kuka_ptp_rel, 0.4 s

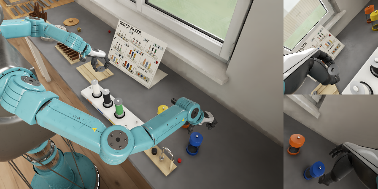R joints 49 66 -45 68 58 -52 26, 534 -586 192, 0 0 -100, 91 -42 -1, 78, tips 15 1 124, 23 93 125, 7 93 126. L joints 70 25 -83 108 33 -80 73, 474 32 198, 0 -1 -100, -98 19 0, 39, tips 15 -18 125, 24 -71 125, 7 -72 125. Torso joints 385. Base. Camera 2 -773 948, 48 49 -73, 71 -70 0

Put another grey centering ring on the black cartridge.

R: PTP_REL {A1 0.07, A2 0.08, A3 0.03, A4 0.11, A5 0.04, A6 -0.11, A7 0.00}
R: GRIP(77.4)
L: PTP_REL {A1 -0.82, A2 -10.79, A3 -2.46, A4 -1.27, A5 -2.97, A6 -5.15, A7 4.92}
L: GRIP(23.4)
SET_torso({t1 -1.0})
